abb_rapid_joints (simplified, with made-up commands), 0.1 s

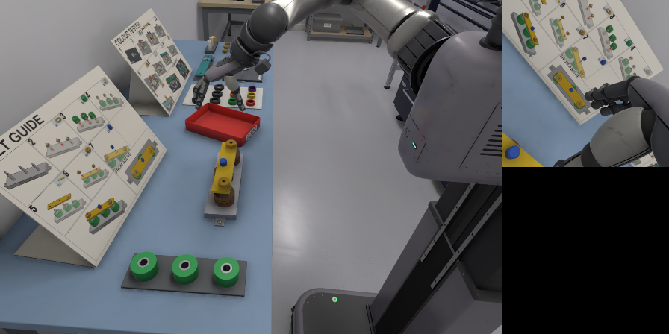R joints 124 61 60 123 70 64 -112, 486 -150 1053, 0 0 -100, 100 0 0, 81, tips 13 -10 103, 18 89 104, 3 90 105, -11 90 102. Torso joints 817. Base. Camera 374 466 1396, 5 -77 -64, -100 -9 3
MoveAbsJ [124.1,60.6,59.6,123.2,69.6,63.8,-112.3], v10, fine, tool0;
g_MoveTo 80.6;
Set_thumb [12.6,-10.3,103.3];
Set_index [17.7,89.0,104.3];
Set_middle [3.3,89.5,105.2];
Set_ring [-10.5,89.9,102.2];
Set_torso [816.7];
Set_base [0.0,0.0,0.0];

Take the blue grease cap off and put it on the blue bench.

MoveAbsJ [123.9,60.6,59.1,123.3,68.9,63.3,-111.9], v200, fine, tool0;
Set_thumb [12.5,-10.2,103.3];
Set_index [17.8,89.0,104.3];
Set_middle [3.3,89.5,105.3];
Set_ring [-10.6,89.9,102.2];
Set_torso [788.7];
Set_base [-0.1,-0.1,0.0];
